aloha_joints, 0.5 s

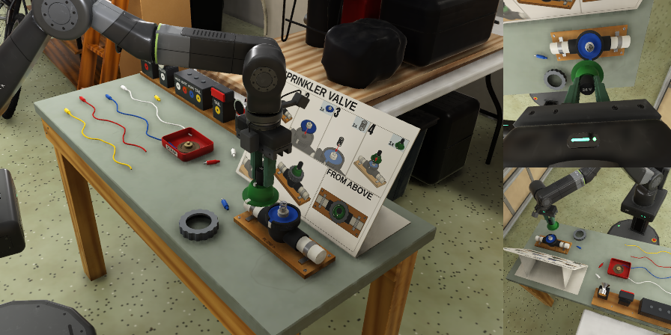R joints 28 57 39 0 83 -41, 638 -380 188, 0 0 -100, 23 -97 0, 25. Torso joints 430. Camera 245 -1141 770, 36 75 -55, 90 -44 0
[0.488, 1.000, 0.688, 0.004, 1.452, -0.717, 0.23, 0.430]

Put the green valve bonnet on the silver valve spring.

[0.450, 1.150, 0.445, 0.005, 1.546, -0.679, 0.01, 0.430]
